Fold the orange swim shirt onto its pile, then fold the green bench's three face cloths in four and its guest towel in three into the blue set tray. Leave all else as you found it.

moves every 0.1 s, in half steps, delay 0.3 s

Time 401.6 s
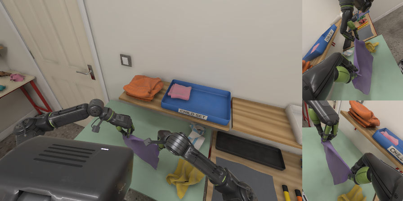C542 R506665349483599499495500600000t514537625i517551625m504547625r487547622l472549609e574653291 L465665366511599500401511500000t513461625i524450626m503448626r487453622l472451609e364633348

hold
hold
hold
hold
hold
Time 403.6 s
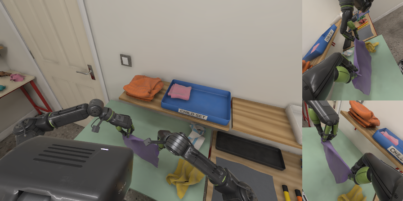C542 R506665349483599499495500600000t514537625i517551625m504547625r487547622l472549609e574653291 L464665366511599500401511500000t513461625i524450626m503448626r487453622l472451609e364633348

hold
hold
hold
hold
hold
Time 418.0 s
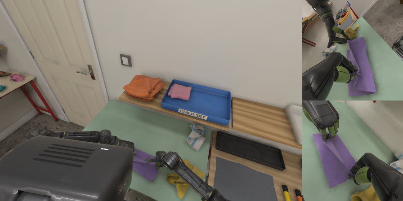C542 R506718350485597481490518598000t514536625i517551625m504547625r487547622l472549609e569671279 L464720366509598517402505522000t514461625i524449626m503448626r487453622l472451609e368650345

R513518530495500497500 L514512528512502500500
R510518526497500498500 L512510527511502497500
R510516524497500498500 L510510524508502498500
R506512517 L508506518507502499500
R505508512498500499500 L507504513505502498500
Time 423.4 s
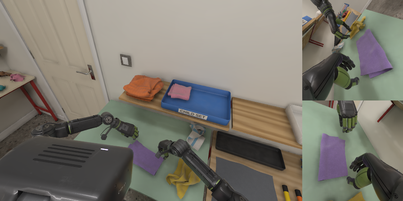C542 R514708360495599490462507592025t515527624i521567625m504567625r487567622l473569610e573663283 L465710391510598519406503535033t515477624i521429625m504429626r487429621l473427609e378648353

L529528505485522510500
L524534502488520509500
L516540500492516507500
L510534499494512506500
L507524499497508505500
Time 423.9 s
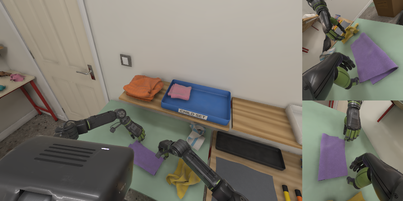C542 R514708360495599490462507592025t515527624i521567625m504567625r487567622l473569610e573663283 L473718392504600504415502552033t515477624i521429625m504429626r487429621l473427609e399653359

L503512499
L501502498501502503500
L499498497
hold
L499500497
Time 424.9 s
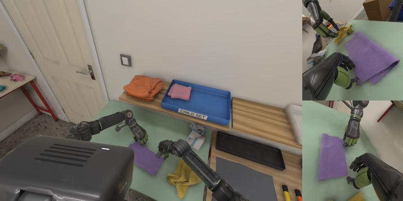C542 R514708360495599490462507592025t515527624i521567625m504567625r487567622l473569610e573663283 L475727393500600500419500559033t515477624i521429625m504429626r487429621l473427609e409656359

hold
hold
L497506498
Li501499501
hold
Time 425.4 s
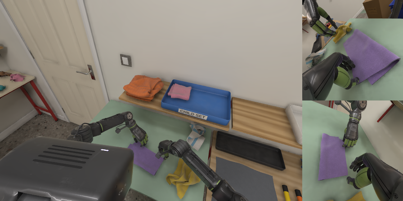C542 R514708360495599490462507592025t515527624i521567625m504567625r487567622l473569610e573663283 L475729393501600500419500559032t515477624i521430625m504430625r487429621l473427609e410657358

Lt499499500
L497506496i500499500
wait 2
Lt500495500i500505500m500505500r500504500l500505500
L500504496
L501504494t500495500m500505500r500504500l500505500
L502506492t500495500i500506500m500505500r500504500l500505500
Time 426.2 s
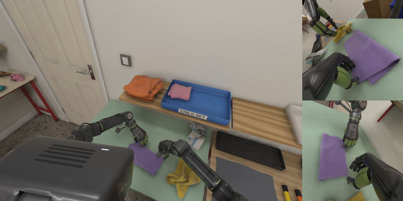C542 R514708360495599490462507592025t515527624i521567625m504567625r487567622l473569610e573663283 L475729393501600500419501559032t515477624i521430625m504430625r487429621l473427609e410657358

L502506492t500495500m500505500r500504500l500505500
L502504492t500495500i500505500m500505500r500504500l500505500
L501506494t500495500i500506500m500505500r500504500l500505500
L501506494t500494500i500505500m500505500r500504500l500505500
L501506494t500494500i500506500m500505500r500504500l500505500
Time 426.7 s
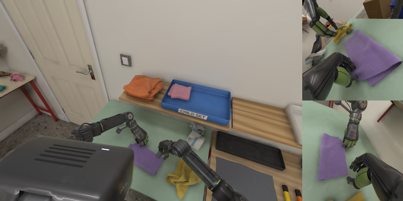C542 R514708360495599490462507592025t515527624i521567625m504567625r487567622l473569610e573663283 L477729392501600500419501559017t515470625i521438626m504439625r487436621l472436609e410657358

Lt500494500i500506500m500505500r500504500l500505500
L497506496t500494500i500506500m500505500r500504500l500505500
Lt500492499i500507499m500506500r500504500l500505500
Lt500497499i500508498m500506499r500505500l501505500
Lt500495499i499505499r500506500l501505500
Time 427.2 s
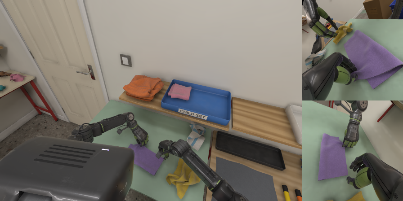C542 R514708360495599490462507592025t515527624i521567625m504567625r487567622l473569610e573663283 L478729391501600500419501559005t515464625i521444626m504445626r487442621l472443609e410657358

Lt501488497i499507498m500503498r500508500
L498498499500500500500t501483495i499509497m501503498
L496494495t502477492i499512496m501505497l500501500
L491490491499498502500t503472489i498514494m501507496
L490482490
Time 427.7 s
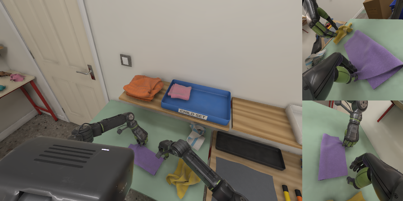C542 R514708360495599490462507592025t515527624i521567625m504567625r487567622l473569610e573663283 L478729391501600500419500559002t515465626i522447626m504448626r487452622l473451609e410657358

L490474490
L493478492500498500500
hold
hold
hold
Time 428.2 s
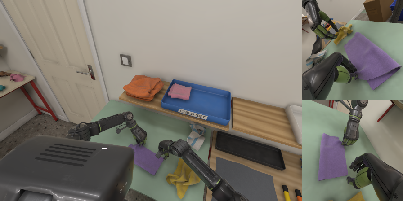C542 R514708360495599490462507592025t515527624i521567625m504567625r487567622l473569610e573663283 L476725389500600500419500558001t515463626i521446626m504448626r487453621l473451609e405656358

hold
hold
L498496499
hold
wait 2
L496494491500498500500
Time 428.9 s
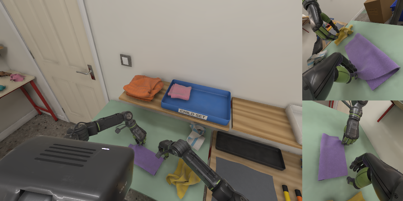C542 R514708360495599490462507592025t515527624i521567625m504567625r487567622l473569610e573663283 L476724389500600500418500558001t515463626i521446626m504448626r487453621l473451609e405656358

L492486482500496500500
L486480472500494500500t503474490
L483478465500494500500
L480484462500494500500
L481490460500492500500
L482496458500492500500
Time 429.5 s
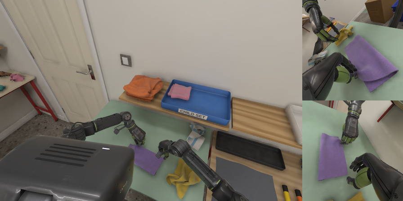C542 R514708360495599490462507592025t515527624i521567625m504567625r487567622l473569610e573663283 L473722385500600500416500555001t515463626i521446626m504448626r487453621l473451609e396655357

L482500458500492500500e461494487
L484502463500494500500e468490491
L490500474500496500500e477496492
L494500485
L498498495500498500500
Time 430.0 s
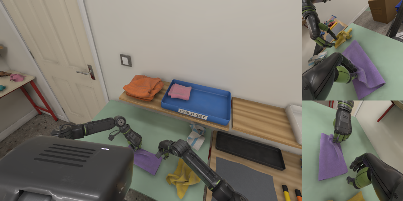C542 R514708360495599490462507592025t515527624i521567625m504567625r487567622l473569610e573663283 L468720374500600500413500549001t514463626i521446626m504448626r487453621l473451609e385653354

hold
hold
L500490491503500499500
L500482484506500497500
L501472478511500492500
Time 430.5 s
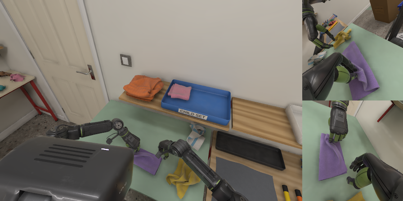C542 R514708360495599490462507592025t515527624i521567625m504567625r487567622l473569610e573663283 L467721372500600500412500547001t514463626i521446626m504448626r487453621l473451609e383653353

L502468471513500493500
L501470469512500495500
L502476467
L504490463495500502500
L506502460484500507500
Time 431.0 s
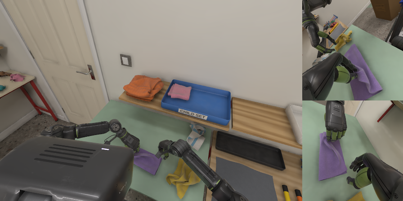C542 R514708360495599490462507592025t515527624i521567625m504567625r487567622l473569610e573663283 L468714367505599509412500547001t514463626i521446626m504448626r487453621l473451609e377651351

L507508458481502510500
L508508461481502510500
L505506466484500507500
L503504474490500506500
L502500485494500503500
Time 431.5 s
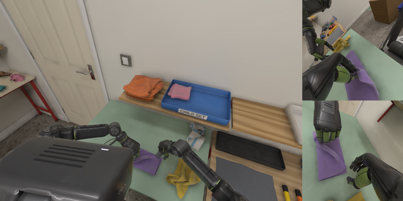C542 R514708360495599490462507592025t515527624i521567625m504567625r487567622l473569610e573663283 L469714357500600499412500548001t514463626i521446626m504448626r487453621l473451609e379652352

hold
hold
hold
hold
L499498497
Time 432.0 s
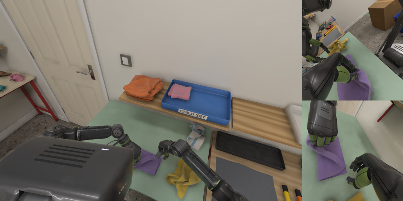C542 R514708360495599490462507592025t515527624i521567625m504567625r487567622l473569610e573663283 L469715353496600492412500548001t514463626i521446626m504448626r487453621l473451609e380653352

L498500499
L497504505
L495506513499500502500
L493508521496500503500
L492510527496498503500
L491514529496498503500
L492514530
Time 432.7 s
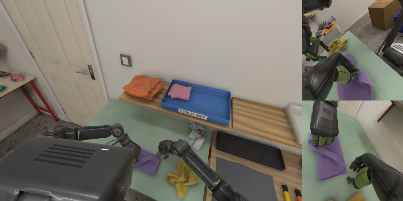C542 R514708360495599490462507592025t515527624i521567625m504567625r487567622l473569610e573663283 L468717357495599490412500548001t514463626i521446626m504448626r487453621l473451609e381653352

L493512533499500502500
L495510534e517496510
L498510533500498500500e518500508
L499510534e519504506
L499512534
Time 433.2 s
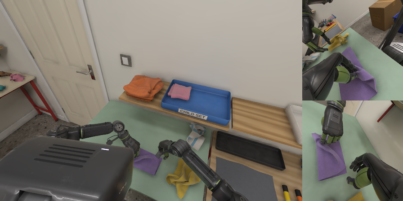C542 R514708360495599490462507592025t515527624i521567625m504567625r487567622l473569610e573663283 L466721366493599488412500547001t514463626i521446626m504448626r487453621l473451609e384654354

L501508535502498501500
L502508533503498499500
L503508531504500497500
L502508529504500497500
L502504524
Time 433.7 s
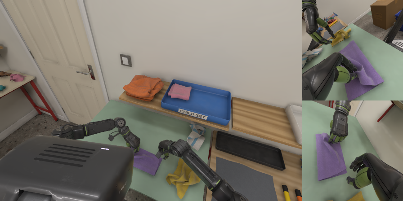C542 R514708360495599490462507592025t515527624i521567625m504567625r487567622l473569610e573663283 L466724376494599489411500546001t514463626i521446626m504448626r487453621l473451609e389655355

L504502518503500499500
L503500511
hold
L501498498502500501500
L499498497
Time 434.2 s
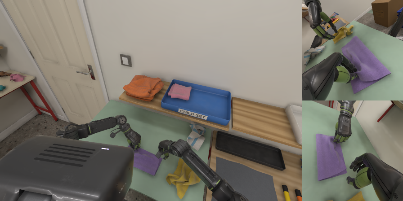C542 R514708360495599490462507592025t515527624i521567625m504567625r487567622l473569610e573663283 L467726381495599491411500546001t514463626i521446626m504448626r487453621l473451609e393656356

hold
L500496500
L501494503
L502490505
L502488508
L501492510
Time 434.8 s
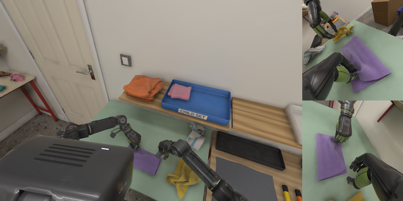C542 R514708360495599490462507592025t515527624i521567625m504567625r487567622l473569610e573663283 L467726382495599491411499546001t514463626i521446626m504448626r487453621l473451609e394656356

L501502510
L501508507
L500508504
L501504503
hold
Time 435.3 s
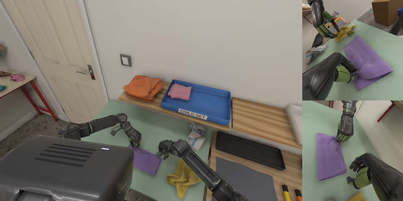C542 R514708360495599490462507592025t515527624i521567625m504567625r487567622l473569610e573663283 L468725385495599491411499546001t514463626i521446626m504448626r487453621l473451609e396656357

hold
hold
L496496500
L490494501
L486492501
L483492502
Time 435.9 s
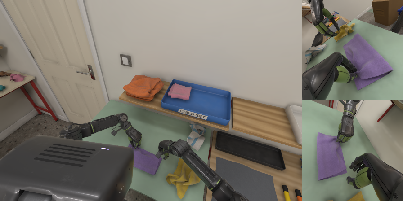C542 R514708360495599490462507592025t515527624i521567625m504567625r487567622l473569610e573663283 L468726385495599491411499546001t514463626i521446626m504448626r487453621l473451609e397656357

L482496504
L482500504
L485502503
L490502501
L496500500
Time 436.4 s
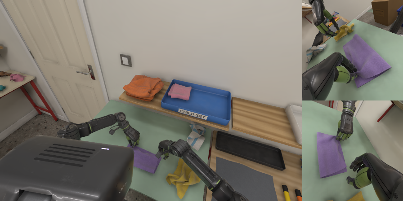C542 R514708360495599490462507592025t515527624i521567625m504567625r487567622l473569610e573663283 L464725387495599491411499546000t514463626i521446626m504448626r487453621l473451609e394656356

hold
hold
L499496497t503475490m500507497
L501494498t502483494i499508497m500501498r500494501l499495501
L500494500t501500498i500495499m500491499r499486501l498485501
L501494498t501512499i500486500m500488499r499479500l500479500
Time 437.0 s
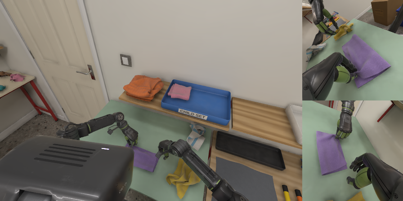C542 R514708360495599490462507592025t515527624i521567625m504567625r487567622l473569610e573663283 L462726387495599491411499546001t514463625i521446626m504448626r487453621l473451609e393656356

Lt501514499i500485500m500487500r500484500
Lt500513500i500488499m500490500r501490499l501492499
Lt500505500i500496499r501496500l501497499
Lm500498500
hold
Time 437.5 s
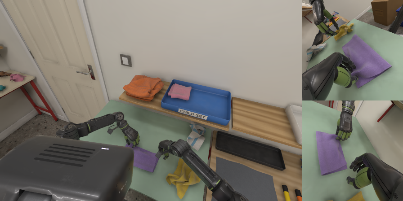C542 R514708360495599490462507592025t515527624i521567625m504567625r487567622l473569610e573663283 L462725387495599491411499546030t515476624i521431626m504431625r487431621l472430609e393656356

Ll500499500
L500494500
L499478502
L497460505501498498500e491478509
L485446506501492498500
L469442506503484499500
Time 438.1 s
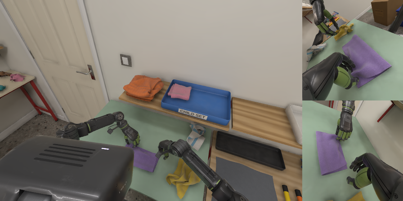C542 R514708360495599490462507592025t515527624i521567625m504567625r487567622l473569610e573663283 L462723388495599491411499546031t515476624i521430625m504430625r487430622l473428609e393655356

L456446505505476498500
L448452503505468498500
L444456501505466498500
L444456501506466497500
L446456502506466497500
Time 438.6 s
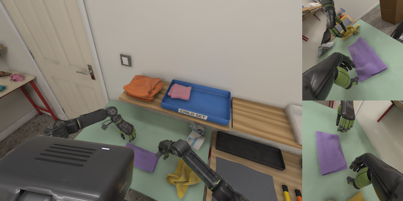C542 R514708360495599490462507592025t515527624i521567625m504567625r487567622l473569610e573663283 L453710390497600494404499529031t515476624i521431625m504430625r487430622l473428609e378647354

L447460500505468498500
L456464501504474500500
L468472500503480499500
L485484498
hold
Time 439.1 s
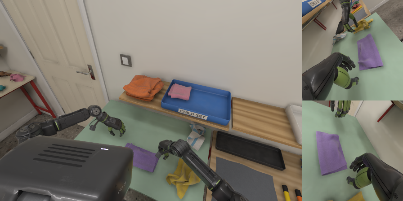C542 R514708360495599490462507592025t515527624i521567625m504567625r487567622l473569610e573663283 L438699391500600499400500498031t515476624i521431625m504430625r487430622l473428609e361639344

L501498498500500500500
hold
R499498497502498501500t500494500i500506500m500507500r500507500l500507499
R489498499502494501500t500482500i500518500m500514500r500518500l499519500
R478500502503488499500t500476500i500524500m500520500r501519501l499524498
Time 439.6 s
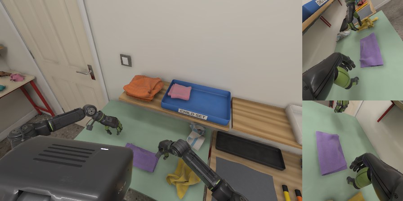C542 R514708360495599490462507592025t515527624i521567625m504567625r487567622l473569610e573663283 L437698391501600500400501495031t515476624i521431625m504430625r487430622l473428609e359638342

R466500504504480500500t500481500m500517500r501514500l500517497
R455500507504474500500m500512500r500511499l501507498
R448502507505468498500
R442502509507464499500
R441502508507464499500r500501500
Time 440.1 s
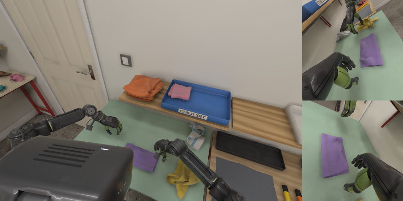C542 R507708361496600492449505586073t515502624i521591625m504590626r488589622l472594607e570664287 L437698391501600500400501495031t515476624i521431625m504430625r487430622l473428609e359638342

R439502507507464499500
R439502507507464499500
R441504508507466499500
R442516509506466501500
R445528508504464500500
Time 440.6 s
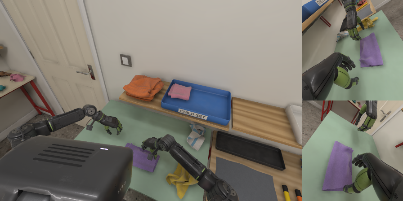C542 R490710365499600497423501564076t515501624i521592625m504592626r488593622l472594607e561664297 L437698391501600500400501495031t515476624i521431625m504430625r487430622l473428609e359638342

R453538506503470499500
R463544505502476501500
R481542501
R495534497500496500500
R502520497
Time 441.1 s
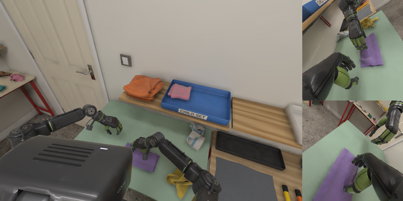C542 R476720368499600500407499538076t515501624i521592625m504592626r488593622l472594607e549666304 L437698391501600500400501495031t515476624i521431625m504430625r487430622l473428609e359638342

hold
hold
hold
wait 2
R501496498
hold
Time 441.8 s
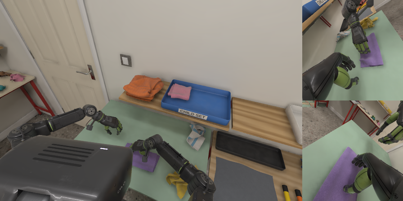C542 R476723368500600500407500537076t515501624i521592625m504592626r488593622l472594607e547668304 L437698391501600500400501495031t515476624i521431625m504430625r487430622l473428609e359638342

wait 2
R501504498
R501516498
R501526498
R501528498
R500524496500502500500
R502514497
Rm500501500
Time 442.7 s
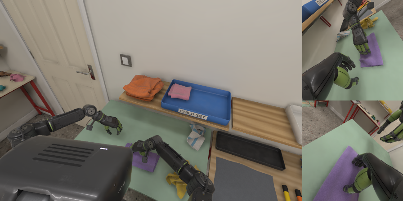C542 R476728368500600500407500537076t515501624i521592625m504592626r488593622l472594607e545670303 L437698391501600500400501495031t515476624i521431625m504430625r487430622l473428609e359638342

hold
hold
R502506497i500501500
Rt501501500
Rm500502500
Rt501502501i499502501
